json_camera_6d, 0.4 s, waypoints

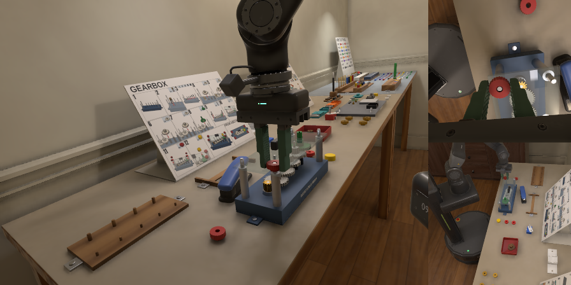R 105 34 460, 12 95 27, -73 -10 68, 27. Base. Camera 287, -12 -95 -28
{"arm": {"position": [0.105, 0.034, 0.460], "rotation": [-0.673, 0.282, -0.684, -0.730, -0.098, 0.677], "gripper": 0.027}, "base": [0.000, 0.000, 0.000]}

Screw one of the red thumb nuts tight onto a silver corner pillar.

{"arm": {"position": [0.105, 0.033, 0.460], "rotation": [-0.744, 0.271, -0.611, -0.656, -0.126, 0.744], "gripper": 0.038}, "base": [0.000, 0.000, 0.000]}
